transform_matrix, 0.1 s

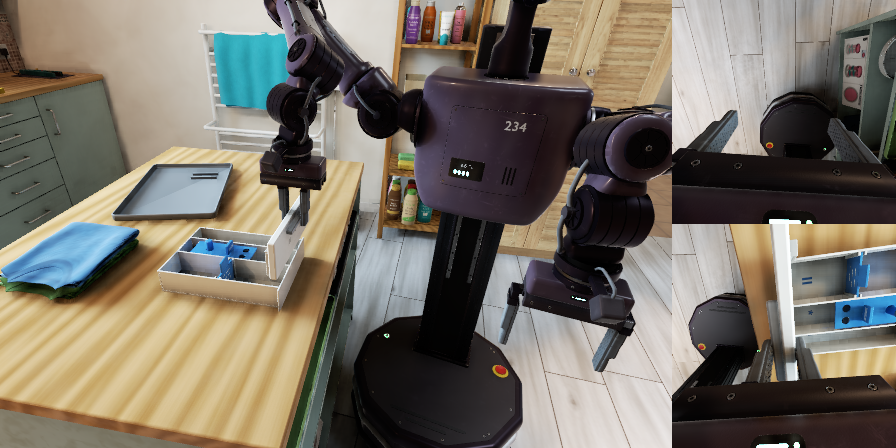R 323 -317 144, -1 0 -100, 18 -98 0, 25. L 423 133 93, 0 0 -100, 0 -100 0, 110. Base. Camera 889 -11 500, -81 -32 -50, -38 93 3
right matrix: 0.984 0.181 -0.006 0.323 0.181 -0.984 -0.004 -0.317 -0.006 0.003 -1.000 0.144; gripper: 0.025
left matrix: 1.000 0.000 -0.002 0.423 0.000 -1.000 0.002 0.133 -0.002 -0.002 -1.000 0.093; gripper: 0.110
base: 0.000 0.000 0.000

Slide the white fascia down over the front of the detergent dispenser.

right matrix: 0.978 0.209 -0.001 0.327 0.209 -0.978 0.008 -0.307 0.001 -0.008 -1.000 0.124; gripper: 0.000
left matrix: 1.000 0.000 -0.001 0.423 0.000 -1.000 0.001 0.133 -0.001 -0.001 -1.000 0.093
